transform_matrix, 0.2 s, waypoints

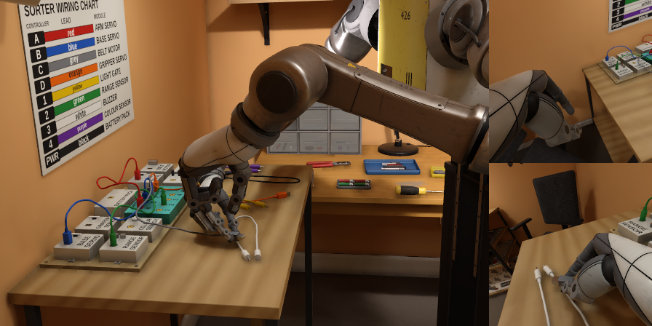R 492 -23 27, -43 56 -71, 79 61 -1, 0, tips 17 41 134, 17 62 137, 6 47 74, -11 43 65. L 577 364 242, -12 -33 -94, -94 34 0, 11, tips 15 -32 134, 17 -69 135, 7 -47 80, -11 -43 71. Base. Camera 703 1171 545, -19 -94 -28, -98 21 -4
right matrix: -0.427 0.793 -0.434 0.492 0.567 0.609 0.555 -0.023 0.705 -0.009 -0.709 0.027; gripper: 0.000; thumb: 0.017 0.041 0.134; index: 0.017 0.062 0.137; middle: 0.006 0.047 0.074; ring: -0.011 0.043 0.065
left matrix: -0.324 -0.939 -0.117 0.577 -0.880 0.344 -0.326 0.364 0.347 -0.002 -0.938 0.242; gripper: 0.011; thumb: 0.015 -0.032 0.134; index: 0.017 -0.069 0.135; middle: 0.007 -0.047 0.080; ring: -0.011 -0.043 0.071
base: 0.000 0.000 0.000

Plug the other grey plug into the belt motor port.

right matrix: -0.428 0.792 -0.434 0.493 0.565 0.610 0.555 -0.024 0.705 -0.008 -0.709 0.047; thumb: 0.020 0.068 0.123; index: 0.023 0.029 0.122; middle: 0.006 0.047 0.071; ring: -0.011 0.044 0.062
left matrix: -0.324 -0.939 -0.117 0.577 -0.880 0.345 -0.326 0.364 0.347 -0.002 -0.938 0.243; gripper: 0.010; index: 0.016 -0.070 0.135; ring: -0.011 -0.044 0.071
